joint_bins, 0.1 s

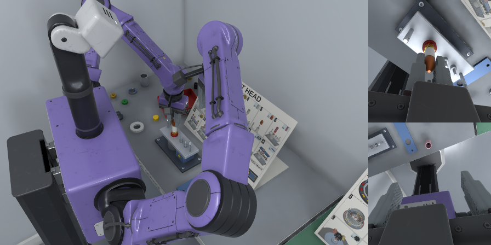R joints 152 37 75 103 9 -129 112, 341 -110 443, 0 0 -100, 0 -100 0, 94. L joints 150 47 31 136 -47 -71 126, 358 198 145, 0 0 -100, 69 -72 0, 17. Torso joints 823. Base. Camera 24 -636 1014, 29 65 -70, 91 -41 0

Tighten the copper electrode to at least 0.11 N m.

128 128 128 129 127 129 128 255 121 133 135 128 125 121 93 0 129 128 128 128
